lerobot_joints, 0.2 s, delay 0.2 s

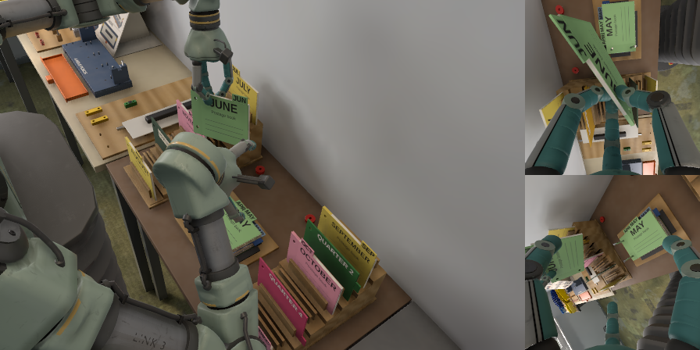R joints 33 25 -32 144 93 -135 -78, 423 -78 278, 49 42 -76, -81 -11 -58, 137, tips 0 -77 146, 66 38 147, -66 38 147. L joints 73 31 -61 93 132 -127 128, 517 123 298, -7 -23 -97, -91 -39 15, 0, tips 0 12 146, 5 -4 145, -5 -4 145. Torso joints 481. Base. Camera 136 -542 870, 43 53 -73, 81 -58 5
{"right_j1.pos": 33.5, "right_j2.pos": 24.8, "right_j3.pos": -32.0, "right_j4.pos": 143.7, "right_j5.pos": 93.4, "right_j6.pos": -135.3, "right_j7.pos": -77.8, "right_grip.pos": 96, "right_thumb_x.pos": 0.0, "right_thumb_y.pos": -76.9, "right_thumb_z.pos": 146.4, "right_index_x.pos": 65.9, "right_index_y.pos": 38.0, "right_index_z.pos": 146.5, "right_middle_x.pos": -66.2, "right_middle_y.pos": 38.2, "right_middle_z.pos": 146.6, "left_j1.pos": 73.5, "left_j2.pos": 30.6, "left_j3.pos": -60.9, "left_j4.pos": 93.4, "left_j5.pos": 131.8, "left_j6.pos": -127.1, "left_j7.pos": 128.4, "left_grip.pos": 0, "left_thumb_x.pos": 0.0, "left_thumb_y.pos": 12.1, "left_thumb_z.pos": 145.6, "left_index_x.pos": 5.2, "left_index_y.pos": -3.7, "left_index_z.pos": 145.2, "left_middle_x.pos": -4.9, "left_middle_y.pos": -3.7, "left_middle_z.pos": 145.3, "t1.pos": 480.8, "forward.pos": 0.0, "left.pos": 0.0, "turn_left.pos": 0.0}

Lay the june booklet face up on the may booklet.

{"right_j1.pos": 18.4, "right_j2.pos": 8.4, "right_j3.pos": -23.0, "right_j4.pos": 135.2, "right_j5.pos": 70.3, "right_j6.pos": -112.3, "right_j7.pos": -133.4, "right_grip.pos": 97, "right_thumb_x.pos": 0.0, "right_thumb_y.pos": -77.8, "right_thumb_z.pos": 146.3, "right_index_x.pos": 66.2, "right_index_y.pos": 38.2, "right_index_z.pos": 146.4, "right_middle_x.pos": -66.8, "right_middle_y.pos": 38.0, "right_middle_z.pos": 146.2, "left_j1.pos": 62.0, "left_j2.pos": 33.9, "left_j3.pos": -54.4, "left_j4.pos": 98.5, "left_j5.pos": 126.0, "left_j6.pos": -108.4, "left_j7.pos": 143.4, "left_grip.pos": 19, "left_thumb_x.pos": 0.0, "left_thumb_y.pos": -12.2, "left_thumb_z.pos": 130.5, "left_index_x.pos": -22.9, "left_index_y.pos": 13.1, "left_index_z.pos": 119.2, "left_middle_x.pos": 23.1, "left_middle_y.pos": 13.2, "left_middle_z.pos": 119.3, "t1.pos": 481.2, "forward.pos": 0.2, "left.pos": -0.1, "turn_left.pos": 0.0}
